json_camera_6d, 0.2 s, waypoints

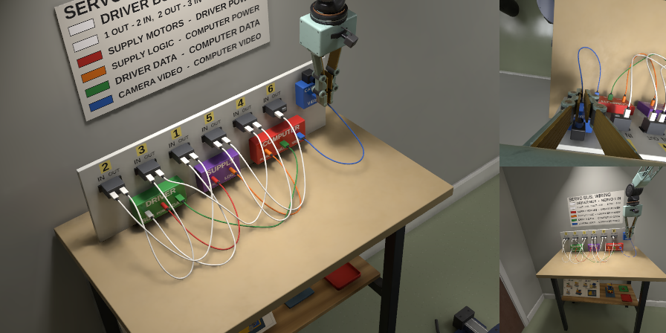R 198 -187 1806, 4 73 68, -81 42 -41, 8. Base. Camera 1198, -8 -77 -64
{"arm": {"position": [0.198, -0.187, 1.806], "rotation": [0.591, 0.531, -0.607, -0.806, 0.423, -0.414], "gripper": 0.008}, "base": [0.000, 0.000, 0.000]}

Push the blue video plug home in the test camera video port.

{"arm": {"position": [0.196, -0.190, 1.810], "rotation": [0.591, 0.532, -0.606, -0.806, 0.423, -0.415], "gripper": 0.009}, "base": [0.000, 0.000, 0.000]}
